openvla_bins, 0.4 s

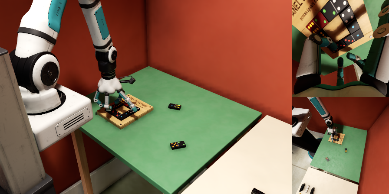R -151 40 1298, 3 85 53, -71 39 -59, 36, tips 0 -26 132, 113 -36 129, 15 21 132, -15 21 133, -112 -36 130. Base. Camera 1535, -3 -85 -53

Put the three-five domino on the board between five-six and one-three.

131 109 113 128 132 130 58 128 128 128 128 128 128 128 128 128 128 128 128 128 128 128 128 128 128
